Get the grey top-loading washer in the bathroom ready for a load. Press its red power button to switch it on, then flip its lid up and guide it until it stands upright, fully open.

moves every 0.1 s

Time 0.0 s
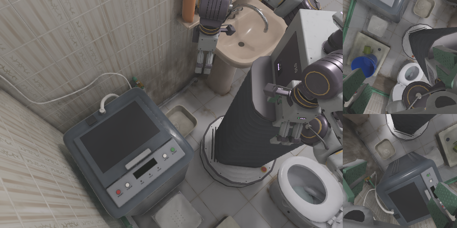C566 R531666382500600500489500401112e562634475 L576645311500600500511500599112e627625235

R502499501500500500460 L502499501500500500460
R501505500498500501460 L495504498501498501460
R499516498495500503460 L484513492503495502460
R497527496491500505460 L474521487504492502460
R496533494489500506475 L467527483505490503460
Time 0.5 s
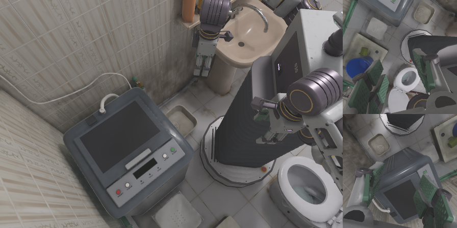C566 R530675380495599490489490401062e562639479 L567652307498600505502495600053e623633231

R497528495490501506500 L470524485504491503460
R498518497493501504500 L481516490502494502460
R500511499495501502500 L489510494501496502472
R501509500496501502500 L491508495501497502500
R501510499496501502500 L491508495501497502500
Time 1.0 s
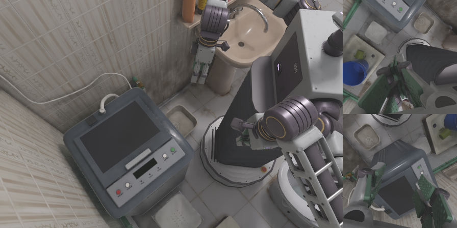C566 R529685378489597479488478403062e563647485 L557661301494599510493490599000e613651226

R499510498496501502500 L490509494501496502500
R499510499496500502500 L489509495
R499507499497500501500 L491507497500498501500e488514501
R501504500497501501500e502501504 L496505498500498501500e495508499
R502503501e502501503 L498503498500498501500e498508499
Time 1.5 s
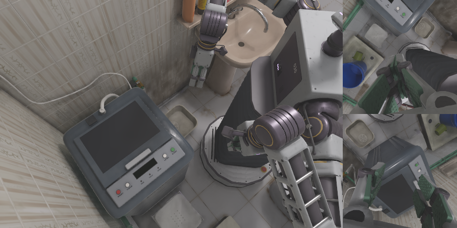C566 R528690377486595474488472405062e564650488 L551665299492599511489489599000e604664226

R502503501498500501500e500502500 L497504497501498501500e499508500
R501504500498500501500e500505502 L495504497
R499504499498501501500 L494505497500498501500
R499505499498501501500 L495505498500498501500
R500504500498501501500 L496503499501498501500
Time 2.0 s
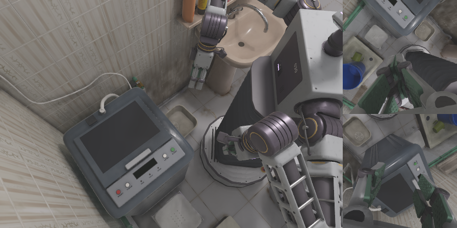C566 R527693376484594471488469406062e564652489 L548668297490599512486487598000e603669226

R501503501498500501500 L496503499
R501503500498500501500 L496503498500499501500e502501500
R501504500498501501500 L496504498500498501500
R501504500498501501500 L496504498
R499510498495501502500 L488510495501497501500
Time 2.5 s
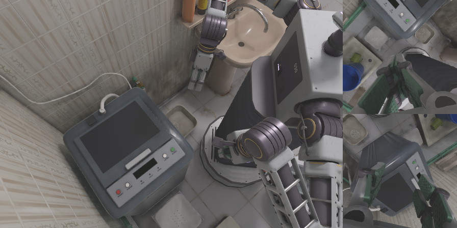C566 R527695376482593468487465407062e565654491 L545671296489599512483486597000e602673226

R496521496491503503500 L473521489503493503500
R494528495488505504500 L463529485504491504500
R494528494487505504500 L460531484503490504500e501528505
R495527495487505504500 L461531485503490504500e503519504
R496525495487506504500 L462531485502490505500e504515503
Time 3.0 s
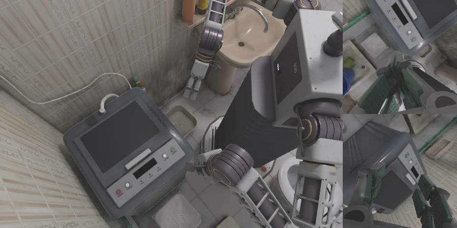C566 R523711372473582449482444419062e569666497 L524688287481597517467478592000e602689229

R495525495488507504500 L462531486502491505500
R494523495488507503500 L461531486502491505500
R494522495487506503500 L459531487501491505500
R494522495487507503500 L459531488500491505500
R494521496488508502500 L459531488500491506500e494498501
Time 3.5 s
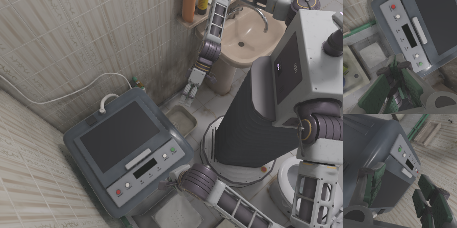C566 R519724369462567436476426437062e573679501 L501707279471595514454473585000e602691229

R494520496488507502500 L459531488500492506500e490505504
R494518496488507502500 L459531489500493506500e484511508
R494518496488508501500 L459531491499493506500e480517512
R494517496487508501500 L459531492498493505500e477522516
R494516496487508501500 L459530493498493505500e476521518
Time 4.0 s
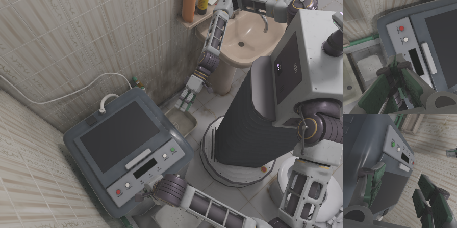C566 R515735366451551429470414459062e579696501 L478726273462592509446471579000e593698234

R494516496488508501500 L458531494497493506500e476518518
R494515496488508501500 L458531495496494506500
R495513497489507500500 L463527497496495505500
R496508498492506500500 L472519499496496504500
R498505498494505501500e514525490 L479514499496497503500
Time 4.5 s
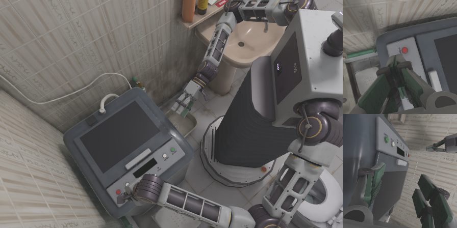C566 R512742363442538427466408480062e588714497 L458741271456590499441472575000e581706244

R499505498494504501500e519531487 L481512499496498503500
R499506499494504500500e525536483 L480513500497498503500
R498506498494504500500e527537480 L479515500496497503500
R497505500495504500500e524530481 L481512501496498503500
R499503501497503500500 L490506502
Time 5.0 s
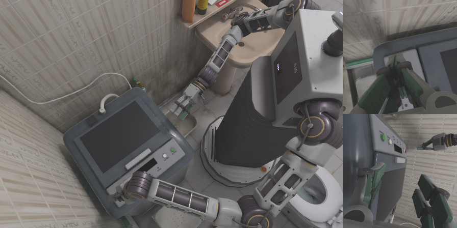C566 R510746362438531428464407491062e601731489 L448749271453588492439475575000e573710252

hold
hold
hold
R501499501
hold
R501498502 L502497501
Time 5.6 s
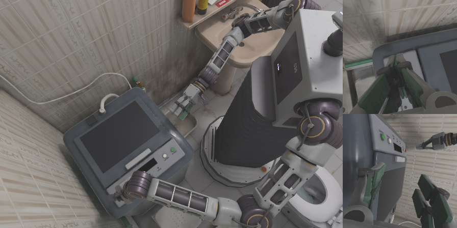C566 R510746362437530429464407492062e602733488 L448749271453588492439474575000e573710252

L502496501
L502496501
R502498501
hold
hold
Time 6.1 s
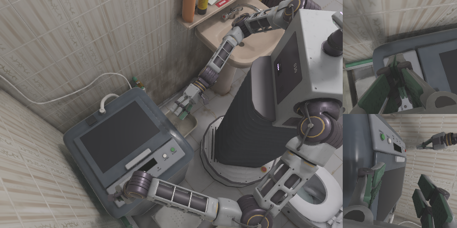C566 R510746363437530429464407492062e602733488 L448748271453588492439474575000e573710252

L499504501
L494512501
L491519502
L490520502
L491521502
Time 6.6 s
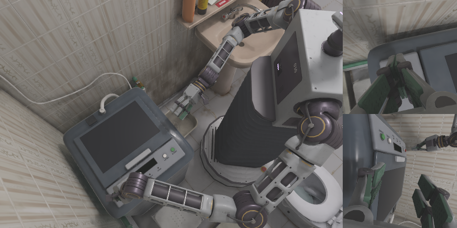C566 R510746363437531429464407492062e602733488 L443758271453588492439474575000e570712256

L492521502500499501500
L493519503e492508515
L495514502e493507513
L498510502
L499507502
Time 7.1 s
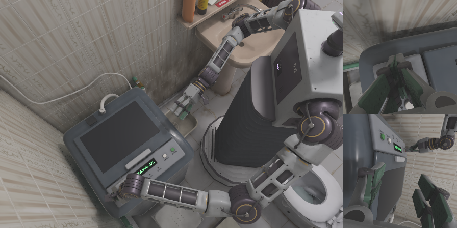C566 R510746363437531429464407492062e603733488 L440767272452588492439474575000e568715261

L500504502
hold
hold
L504491502496500499500
L508479505493500499540
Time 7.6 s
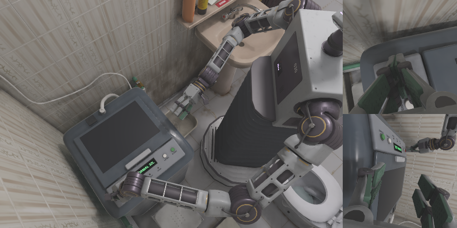C566 R510746363437531429464407492062e602733488 L440765273453587488439477576000e567715261

L512469515492499499540
R503498501 L517466526492499499540
L520472535491499499534e496501506
L520481540491499499500e492499508
L518492544492500499500e488495508
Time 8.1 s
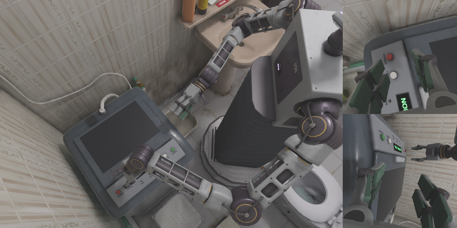C566 R511746363437530429464407492062e603733488 L449752289454585474438490578053e567713260

L516499543492499499500e485490508
L515508539492499498500e483489510
L512513531493499499500e484490511
L509516522496500499500e489494509
L506515513e494499507
